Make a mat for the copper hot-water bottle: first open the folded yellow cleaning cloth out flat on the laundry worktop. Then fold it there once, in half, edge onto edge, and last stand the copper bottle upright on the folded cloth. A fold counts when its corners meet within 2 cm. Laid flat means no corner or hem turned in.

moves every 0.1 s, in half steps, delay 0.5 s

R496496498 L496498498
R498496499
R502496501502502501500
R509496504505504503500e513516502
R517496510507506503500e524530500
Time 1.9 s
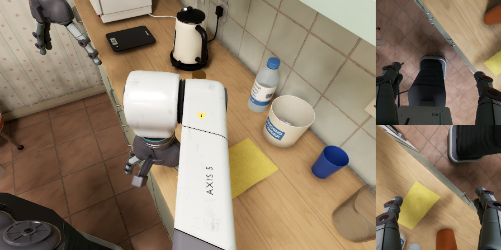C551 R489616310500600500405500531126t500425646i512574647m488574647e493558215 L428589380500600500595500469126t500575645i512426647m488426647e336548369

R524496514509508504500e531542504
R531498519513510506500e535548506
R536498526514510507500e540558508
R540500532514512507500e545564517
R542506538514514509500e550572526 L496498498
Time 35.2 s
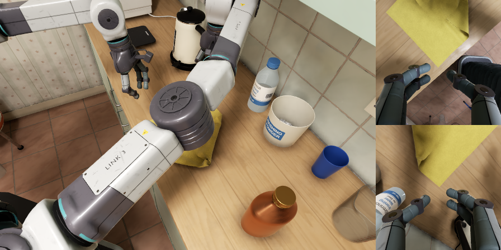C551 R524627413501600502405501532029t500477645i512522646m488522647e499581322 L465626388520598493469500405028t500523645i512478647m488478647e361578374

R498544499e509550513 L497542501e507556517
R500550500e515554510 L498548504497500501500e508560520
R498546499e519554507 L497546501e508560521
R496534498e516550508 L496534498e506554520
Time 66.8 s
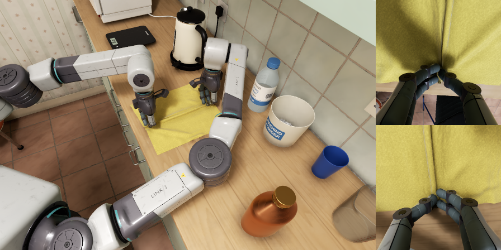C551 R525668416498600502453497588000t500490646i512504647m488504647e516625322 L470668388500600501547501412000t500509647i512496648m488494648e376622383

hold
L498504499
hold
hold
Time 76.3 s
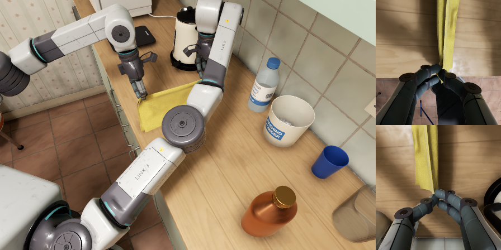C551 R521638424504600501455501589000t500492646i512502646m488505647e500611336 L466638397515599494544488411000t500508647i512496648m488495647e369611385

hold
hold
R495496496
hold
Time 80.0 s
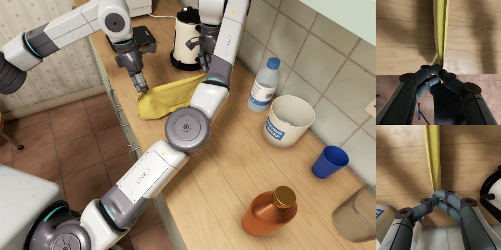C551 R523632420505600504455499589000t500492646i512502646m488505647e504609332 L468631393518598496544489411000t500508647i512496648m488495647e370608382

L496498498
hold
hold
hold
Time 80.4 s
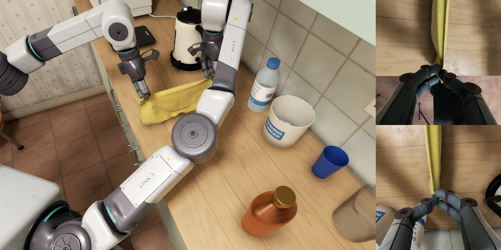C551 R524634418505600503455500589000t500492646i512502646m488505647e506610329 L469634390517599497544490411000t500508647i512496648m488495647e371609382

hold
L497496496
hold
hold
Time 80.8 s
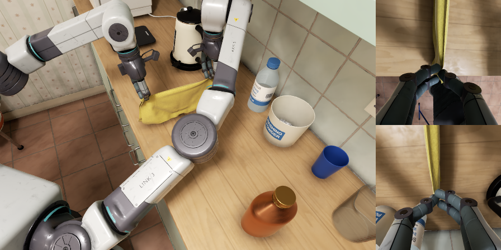C551 R524635418505600503455500589000t500492646i512502646m488505647e506610329 L469634390517598497544490411000t500508647i512496648m488495647e371609382

hold
hold
hold
hold
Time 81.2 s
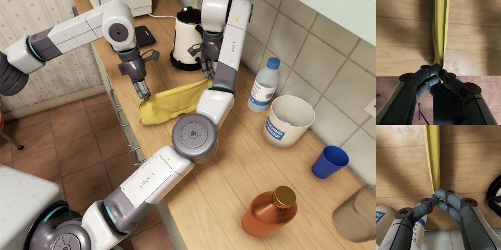C551 R524635418505600503455500589000t500492646i512502646m488505647e506610329 L469634390517598497544490411000t500508647i512496648m488495647e371609382

hold
hold
hold
R494502504 L494502504
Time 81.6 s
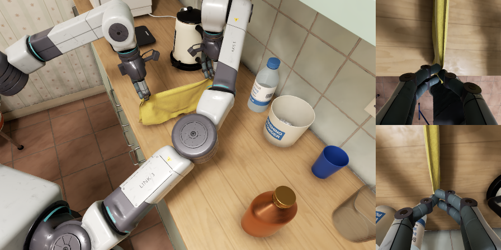C551 R524635418505600503455500589000t500492646i512502646m488505647e506610329 L469634390517598497544490411000t500508647i512496648m488495647e371609382

R491506509499500502500 L491508509501500503500
R488514512 L489514515
R487516514 L489516515501500503500
R490520511499500502500 L489520513501500503500
R491520509 L489522508503500504500
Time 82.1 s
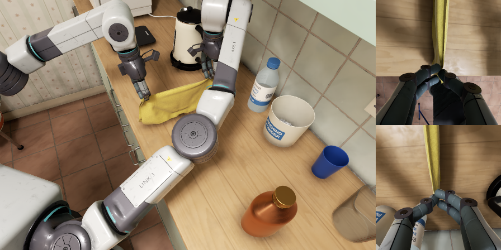C551 R524635418505600503455500589000t500492646i512502646m488505647e506610329 L469634390517598497544490411000t500508647i512496648m488495647e371609382

R494520504 L493522505503500504500
R495516502 L495516502500500504500
R496508498 L496508498
hold
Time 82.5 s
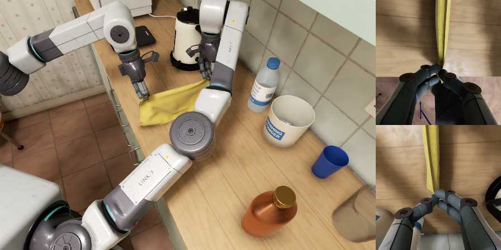C551 R522638421504600502455500589000t500492646i512502646m488505647e505611331 L468638393515599497544491411000t500508647i512496648m488495647e370610383

hold
hold
hold
R498488495 L498488495501500498500
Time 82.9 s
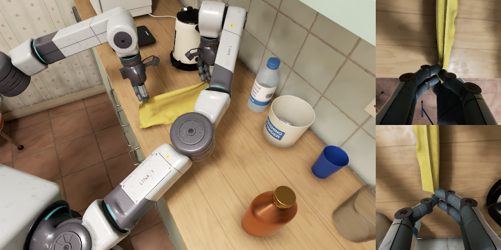C551 R522643422503600502455500589000t500492646i512502646m488505647e505613332 L467642395512599498544493411000t500508647i512496648m488495647e370612384

R498478490 L497478492500500496500
R498468486 L497468488498500495500
R499464484 L498464486498500495500
R501462480 L501464480498500495500
R502464477498500499500 L502466477498500495500
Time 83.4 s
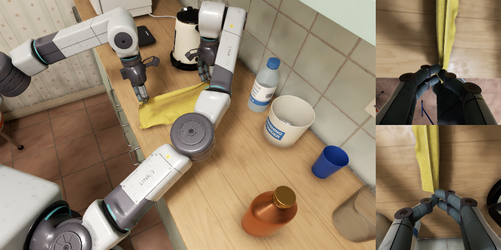C551 R522643422503600502455500589000t500492646i512502646m488505647e505613332 L467642394512599498544493411000t500508647i512496648m488495647e370612384

R504468473 L504468473496500494500
R505472471 L505472471
R507476468 L506478469497500496500
R510480465 L509480467497500496500
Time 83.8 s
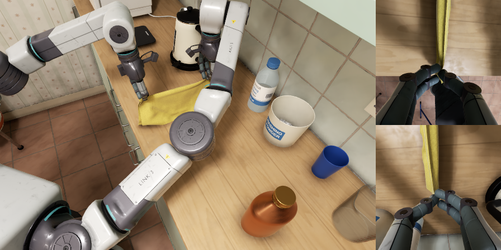C551 R522636419503600502455500589000t500492646i512502646m488505647e505610331 L467636392516599497544490411000t500508647i512496648m488495647e370609383

R508484469 L508486469497500496500
R507490472 L506490474
R504494482 L504494482499500497500
R502496486 L502496487
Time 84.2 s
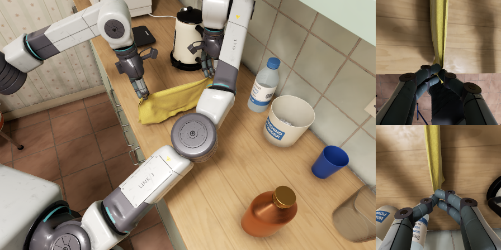C551 R524631414503600501455501589000t500492646i512502646m488505647e507609327 L469630386519598495544487411000t500508647i512496648m488495647e371608382

hold
L497496496
hold
hold
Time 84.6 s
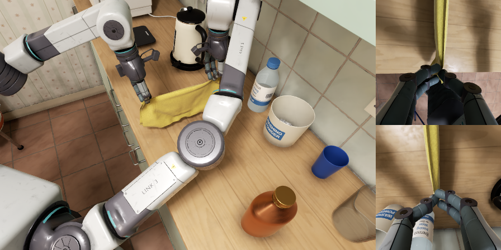C551 R526629408503600501455501589000t500492646i512502646m488505647e510609323 L471629381521598494544485411000t500508647i512496648m488495647e372607380

hold
hold
hold
hold
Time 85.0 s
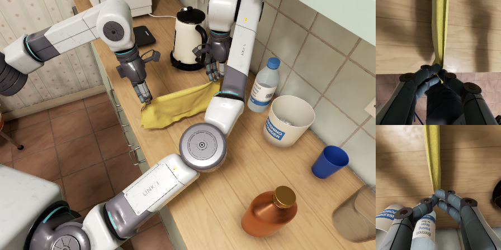C551 R527629408503600501455501589000t500492646i512502646m488505647e511609322 L472628380521598494543485411000t500508647i512496648m488495647e372607380

hold
hold
hold
hold
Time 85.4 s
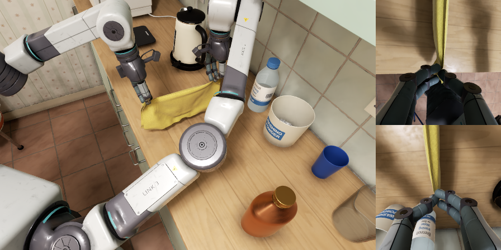C551 R527629408503600501455501589000t500492646i512502646m488505647e511609322 L472628380521598494543485411000t500508647i512496648m488495647e372607380

hold
hold
hold
hold
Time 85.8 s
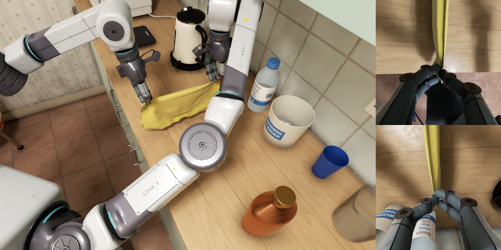C551 R527629408503600501455501589000t500492646i512502646m488505647e511609322 L472628380521598494543485411000t500508647i512496648m488495647e372607380

hold
hold
hold
R499496493503500499500 L499500493
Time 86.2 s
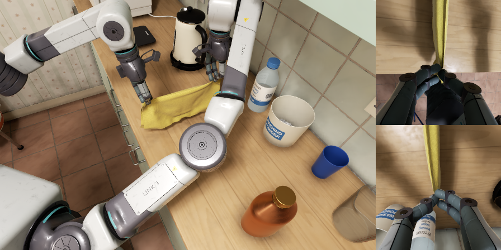C551 R527629408503600501455501589000t500492646i512502646m488505647e511609322 L472628380521598494543485411000t500508647i512496648m488495647e372607380

R502494487 L502504487501500498500
R505494480504500497500 L505508480
R506494478 L506510478501500498500
R505496480504500497500 L505514480
R502498486 L502516487500500500500
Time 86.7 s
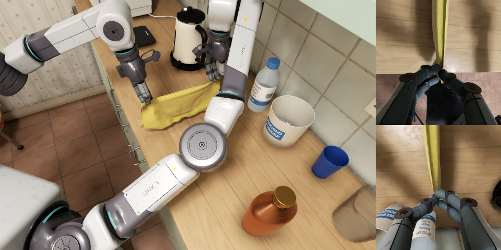C551 R527629408503600501455500589000t500492646i512502646m488505647e511609321 L472629380521598494544485411000t500508647i512496648m488495647e372607380

R496502500502500496500 L496516503498500504500
R490502511 L491514514497500505500
R487504518499500497500 L487510518
R486502520 L485506522498500504500
